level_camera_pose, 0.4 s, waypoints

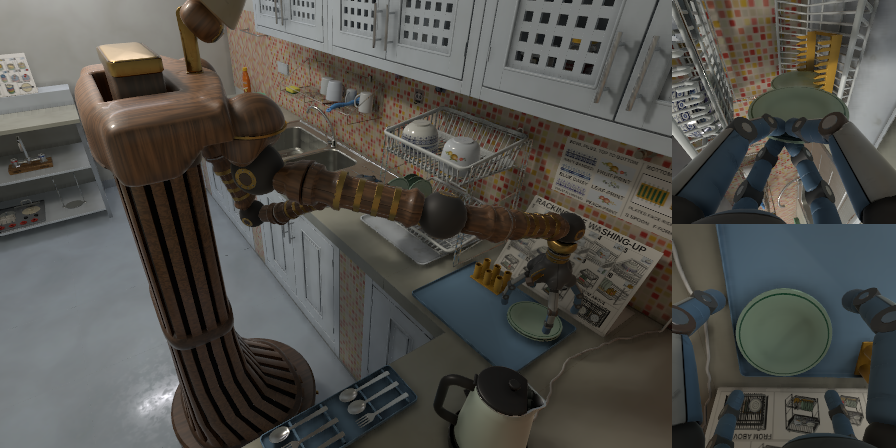R 618 886 915, 0 100 0, 20 0 98, 180, tips 0 -100 179, 99 0 179, 1 100 179, -99 0 179. L 180 747 1396, 69 30 66, 26 74 -61, 6, tips 0 15 177, 11 2 179, -1 -11 179, -11 0 179. Base. Camera 980, 0 54 84, 100 0 0
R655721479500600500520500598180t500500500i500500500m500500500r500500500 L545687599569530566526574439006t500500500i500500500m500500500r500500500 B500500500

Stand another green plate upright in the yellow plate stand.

R655722479500600500520500598180i501500500 L545687599569530566526574439000t499491495i480490487m503525483r523500484
